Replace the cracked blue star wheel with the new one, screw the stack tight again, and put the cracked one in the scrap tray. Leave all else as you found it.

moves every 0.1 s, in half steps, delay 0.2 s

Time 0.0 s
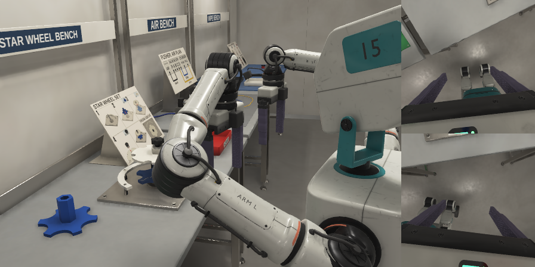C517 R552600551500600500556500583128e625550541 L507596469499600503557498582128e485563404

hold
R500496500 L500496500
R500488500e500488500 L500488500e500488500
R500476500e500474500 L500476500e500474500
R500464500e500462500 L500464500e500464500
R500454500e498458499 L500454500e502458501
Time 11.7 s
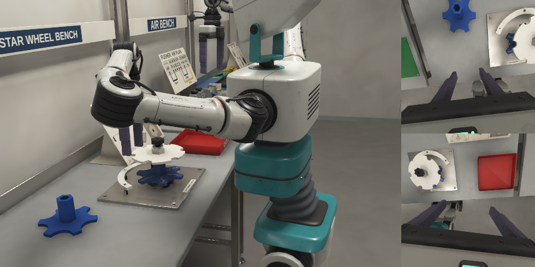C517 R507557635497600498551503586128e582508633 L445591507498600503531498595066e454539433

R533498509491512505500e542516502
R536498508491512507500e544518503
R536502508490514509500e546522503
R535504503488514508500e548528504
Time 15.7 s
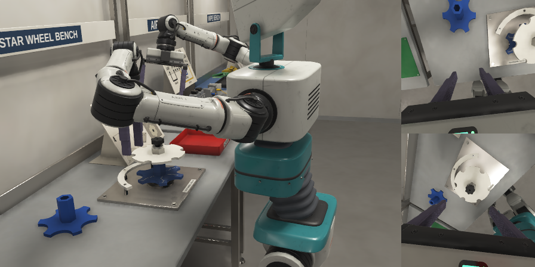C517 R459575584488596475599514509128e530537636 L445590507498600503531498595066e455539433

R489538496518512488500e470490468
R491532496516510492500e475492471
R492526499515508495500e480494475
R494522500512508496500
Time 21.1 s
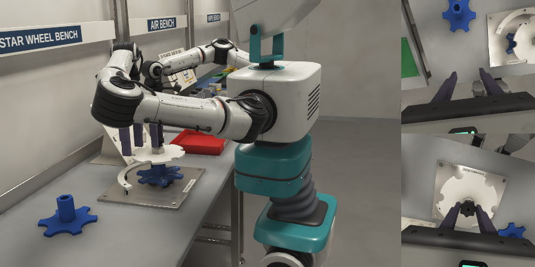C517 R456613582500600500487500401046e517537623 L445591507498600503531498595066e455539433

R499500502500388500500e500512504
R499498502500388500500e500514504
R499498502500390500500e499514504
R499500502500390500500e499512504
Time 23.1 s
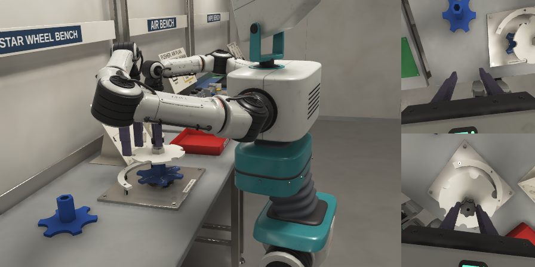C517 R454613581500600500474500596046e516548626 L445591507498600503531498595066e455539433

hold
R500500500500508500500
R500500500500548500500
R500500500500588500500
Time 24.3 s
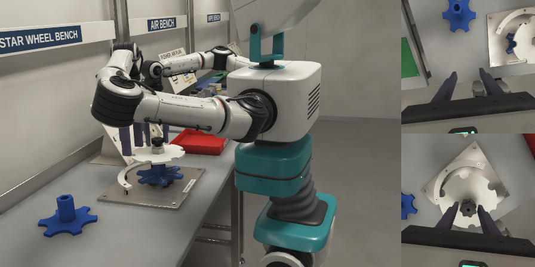C517 R454613582500600500594500534056e516544625 L445591507498600503531498595066e455539433

R500500500499612502500e503488499
R500500500500612500500e503488497
R500498500500610500500e503486497
R500498500500610500500e503486497
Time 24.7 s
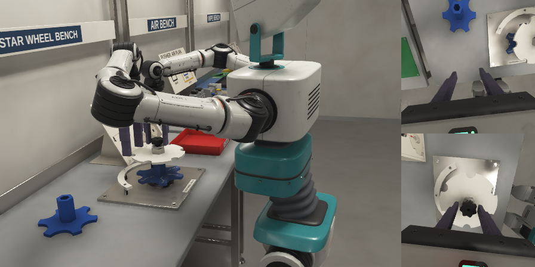C517 R455613583500600500588500453056e516541625 L445591507498600503531498595066e455539433

R500500500500610500500e503486497
R500500500500612500500e501484496
R500498500500612500500
R500500500500610500500
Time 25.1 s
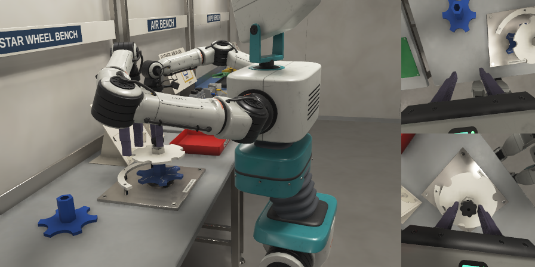C517 R456613583500600500524500403056e517539624 L445591507498600503531498595066e455539433

R500502500502610501500
R500500500502612501500
R500500500500612500500
R500500500500610500500e504478489
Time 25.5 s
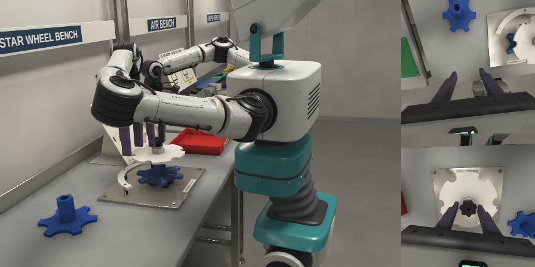C517 R456613582500600500444500417056e517535623 L445591507498600503531498595066e455539433

R500500500500610500500
R500500500500604500500
R502500501500564500500
R500500500500522500500
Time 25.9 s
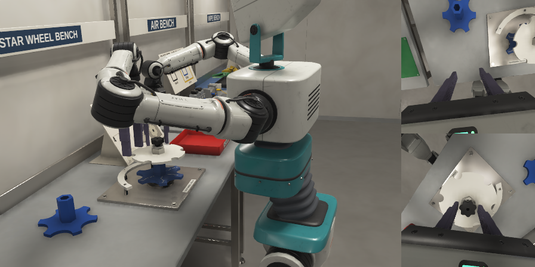C517 R456613581500600500401500485056e518531620 L445591507498600503531498595066e455539433

R500500500500504500500
R500500500500500500477
hold
hold
hold
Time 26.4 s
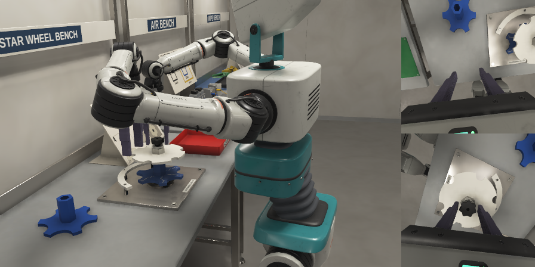C517 R455613581500600500400500505056e518530620 L445591507498600503531498595066e455539433

hold
hold
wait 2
R498500499500454500500
R498500499500406500500
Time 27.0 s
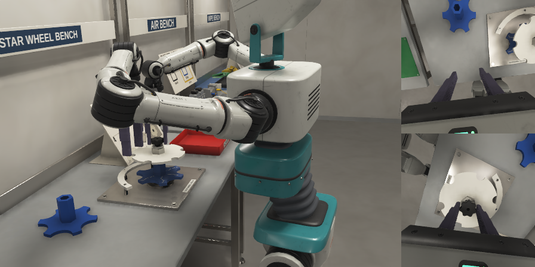C517 R456613581500600500400500504047e518530620 L445591507498600503531498595066e455539433

R498500499500390500500
R500500500500390500500
R500500500500390500500
R500500500500388500500e500512506
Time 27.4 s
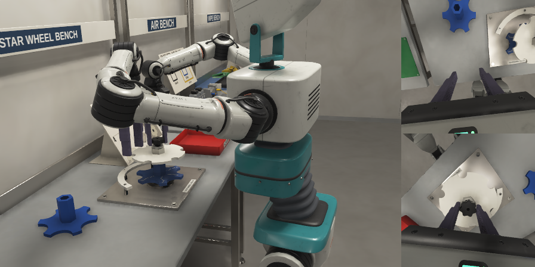C517 R456613581500600500412500452047e517533621 L445591507498600503531498595066e455539433

R500500500500388500500
R500500500500388500500
R500500500500388500500
R500500500500390500500
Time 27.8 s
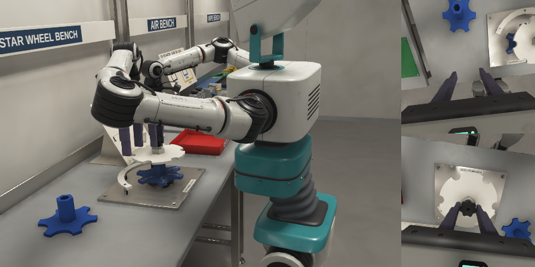C517 R456613582500600500467500406047e517536623 L445591507498600503531498595066e455539433

R500500500500390500500
R502500501500388500500
R501500503500388500500e499508502
R501500503501390498500
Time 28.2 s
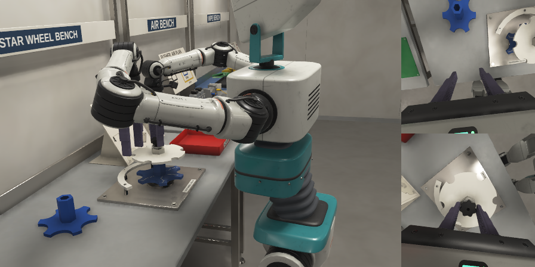C517 R455613582500600500557500418047e517540624 L445591507498600503531498595066e455539433

R499500502500390500500
R499500502500388500500
R499500502500388500500
R499500504500390500500
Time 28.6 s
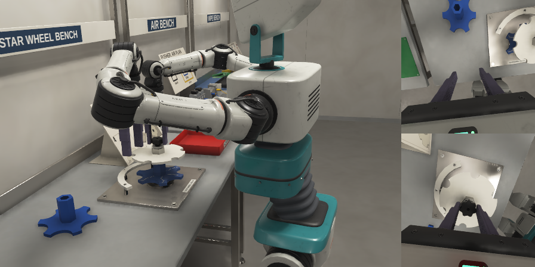C517 R455613582500600500597500477047e517543625 L445591506498600503531498595066e455540433

R497500503500390500500e497506501
R497500501500388500500e498504499
R497500503500388500500e498506499
R497500503500390500500
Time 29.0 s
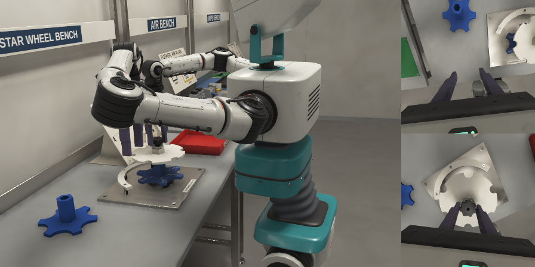C517 R454613582500600500576500565047e516545626 L445591506498600503531498595066e455539433

R497500501500390500500
R497500501500396500515
R497500501500434500510
hold
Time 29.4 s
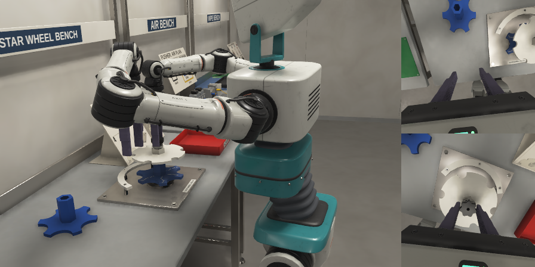C517 R454613581501600500503500600047e516547626 L445591507498600503531498595066e455539433

hold
R499502497500500500500
hold
R501500498500508500500
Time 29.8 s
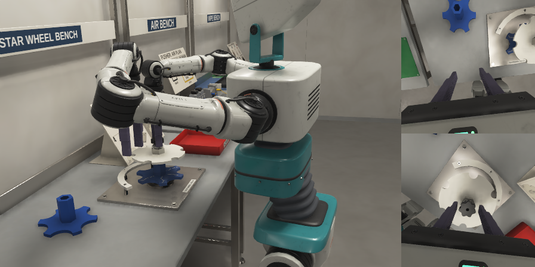C517 R454613581500600500474500597062e516548626 L445591507498600503531498595066e455539433

R500500500500546500500
R500500500500588500500
R500500500500608500500
R500498500500610500500e503484499
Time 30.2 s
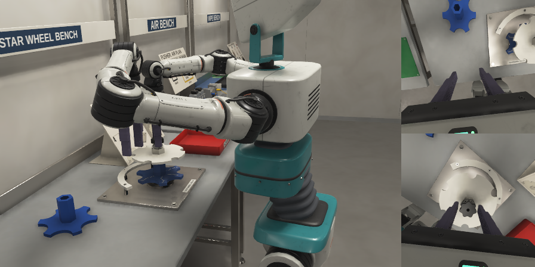C517 R454613581500600500481500598057e516548626 L445591507498600503531498595066e455539433

R500500500500610500500
R500500500500612500500
R500500500500612500500
R500500500500612500500
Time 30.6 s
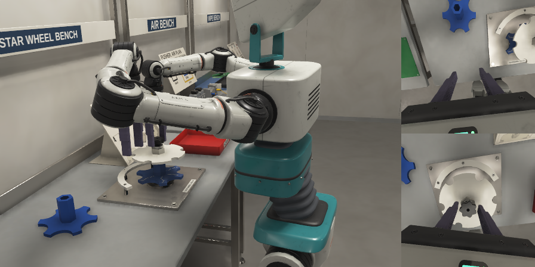C517 R454613582500600500564500577057e516545625 L445591507498600503531498595066e455539433

R500500500500610500500
R500500500500610500500e503484497
R502500501500612500500e503482497
R500498500500612500500e503484499
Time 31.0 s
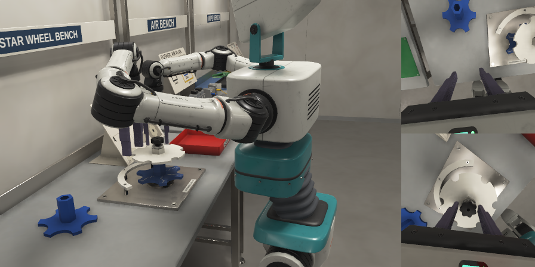C517 R454613583500600500600500503057e516544625 L445591507498600503531498595066e455539433

R500500500500610500500e503486499
R499500502502610501500e503486497
R500502500500612500500e503486497
R500500500500612500500
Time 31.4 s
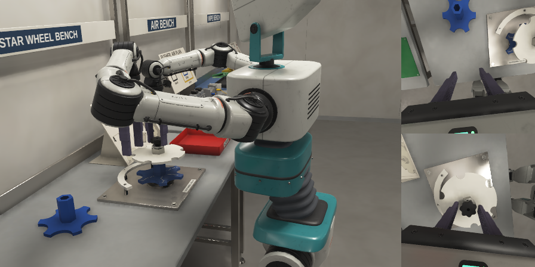C517 R455613583500600500576499435057e516540624 L445590507498600503531498595066e455539433

R500500500500610500500
R500500500500610500500
R500500500502610501500
R500500500502612501500
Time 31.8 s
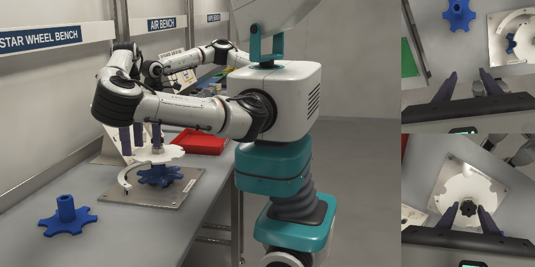C517 R456613582500600500493500400057e517537623 L445591507498600503531498595066e455539433

R500498500500612500500
R500498500500610500500e504476489
R500498500500610500500
R500500500500604500500
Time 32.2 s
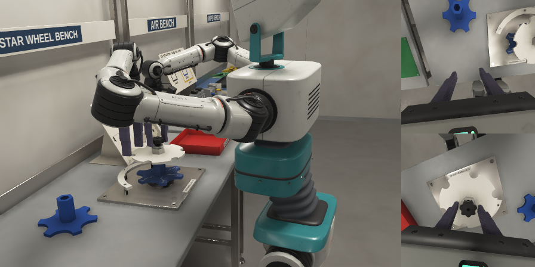C517 R456613581500600500421500439057e517534622 L445591507498600503531498595066e455539433

R500500500500566500500
hold
hold
R500500500500498500476
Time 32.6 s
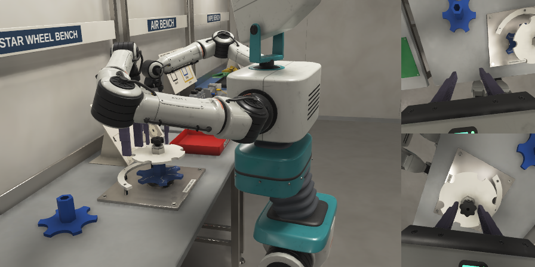C517 R455613581500600500400500500057e518530620 L445591507498600503531498595066e455539433

hold
R500500500500500500500
hold
R498500499500492500500
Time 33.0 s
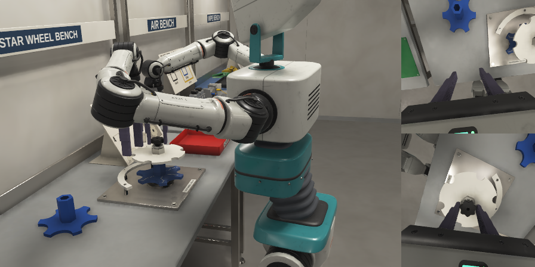C517 R456613581500600500400500504046e518530620 L445591507498600503531498595066e455539433

R498500499500454500500
R498500499500412500500
R501500498500392500500
R501500498500390500500
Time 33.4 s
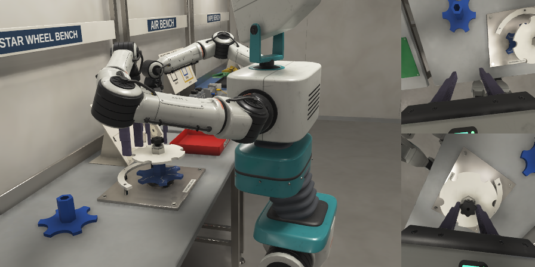C517 R456613581500600500401500490046e518531620 L445591507498600503531498595066e455539433

R501500498500390500500
R501500498500388500500
R501500498500388500500e498512506
R503500499500388500500e500510504
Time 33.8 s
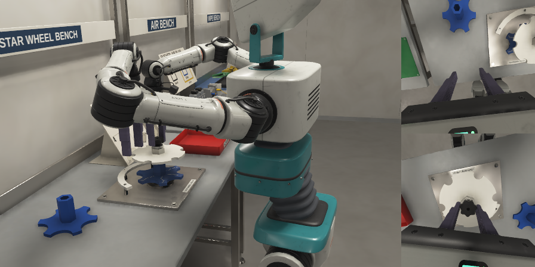C517 R456613582500600500448500415046e517535623 L445591507498600503531498595066e455539433

R502500501500388500500e500514504
R502500501500390500500e498516506
R502498501500390500500e498514506
R501498503501388498500e499512504
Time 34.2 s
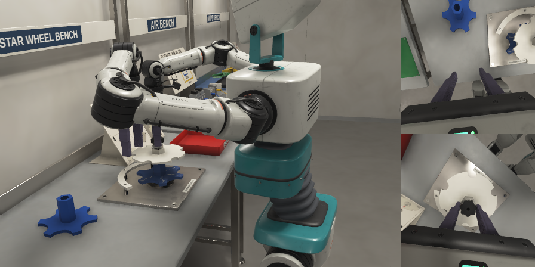C517 R456613582499600500529500404046e517538624 L445591506498600503531498595066e455540433

R501498503501388498500e499514504
R501500503500390500500e499512504
R500500504500390500500
R500500504501390498500
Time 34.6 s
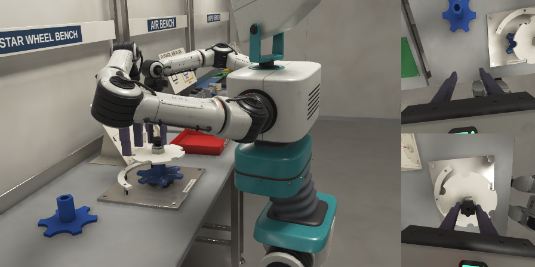C517 R455613582500600500586500448046e517541625 L445591506498600503531498595066e455539433

R500500504500390500500
R499498504500388500500
R499498504500388500500
R497498503500390500500
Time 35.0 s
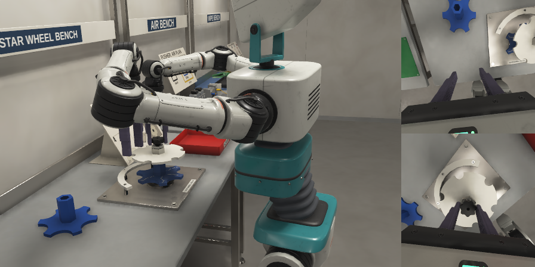C517 R454613582500600499592500538046e516544625 L445591506498600503531498595066e455539433

R497498503502390501500e498502499
R497498503500390500500
R497498503500388500500
R495498502502396501514
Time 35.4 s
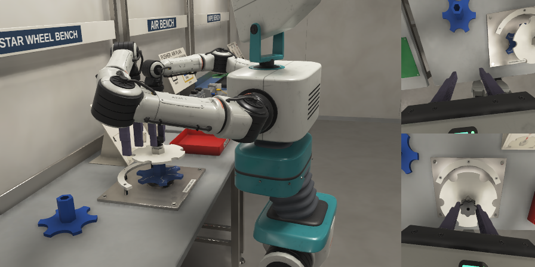C517 R454612581501600500534500594046e516546626 L445590507498600503531498595066e455539433

R496498500500436500511
R496500500499478502500
hold
hold
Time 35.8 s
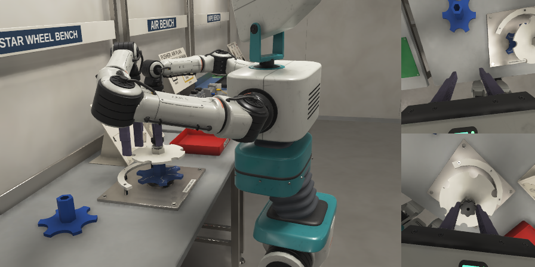C517 R455612581501600500474500597046e516548626 L446591507498600503531498595066e455539433

R498500499500500500500
hold
hold
R500500500500546500500
R502500501500594500500
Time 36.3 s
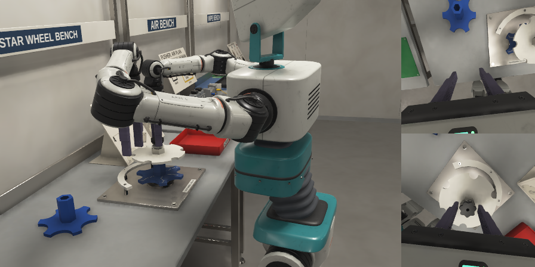C517 R454612581500600500474500597057e516548626 L445591507498600503531498595066e455539433

R502500501500610500500e500486496
R500500500500610500500
R498498499500612500500
R500500500500612500500
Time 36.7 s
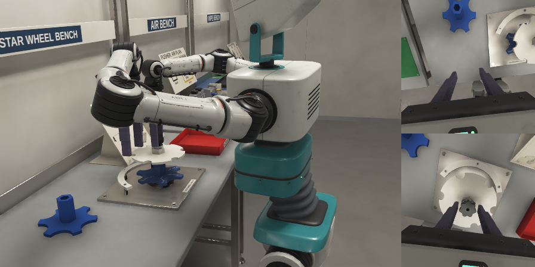C517 R454613582500600500528500596057e516547626 L445591507498600503531498595066e455539433

R500500500500612500500
R500500500500610500500
R498500499500610500500e501484498
R500500500500612500500e503482497
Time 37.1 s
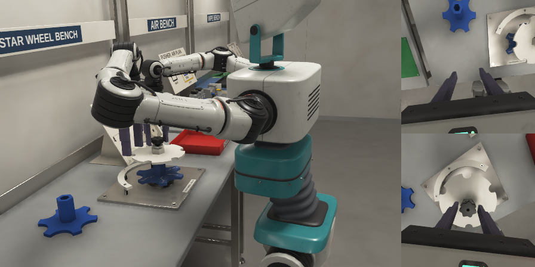C517 R454612582500600500590500543057e516545625 L445591507498600503531498595066e455540433

R500498500500612500500
R500500500499610502500
R500498500499610502500
R502500501500612500500
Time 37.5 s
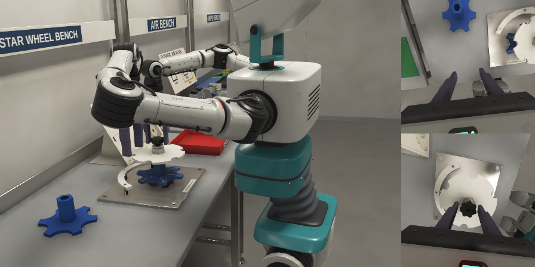C517 R455613583501600500596500472057e516542624 L445591506498600503531498595066e455540433

R500500500500612500500
R500500500500610500500e502480494
R500500500500610500500
R500500500500612500500
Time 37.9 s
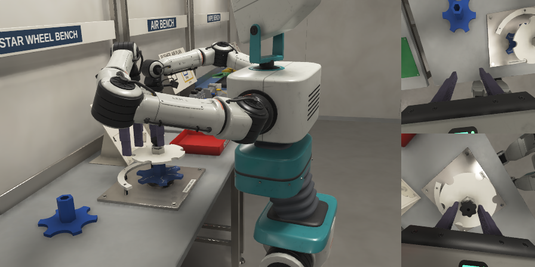C517 R456612583500600500534500406057e517539624 L445591507498600503531498595066e455540433

R500500500500612500500
R500500500500610500500
R500502500500610500500
R500500500500610500500
